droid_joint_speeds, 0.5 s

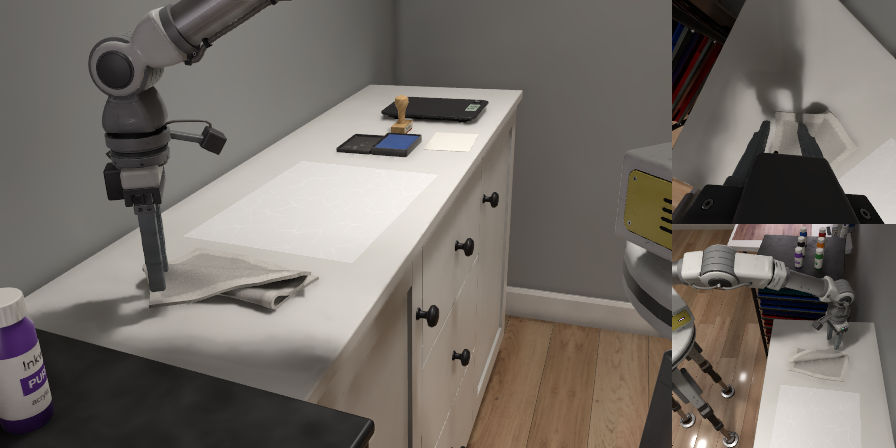R joints -44 77 20 45 -22 61 -16, 434 523 841, 0 0 -100, 97 -24 0, 40. Torso joints 354. Camera -356 617 1207, 86 -35 -38, -40 -92 -4

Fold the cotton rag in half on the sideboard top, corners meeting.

[-0.01, 0.11, -0.01, -0.09, -0.01, -0.02, -0.05, 0.82, 0.000]
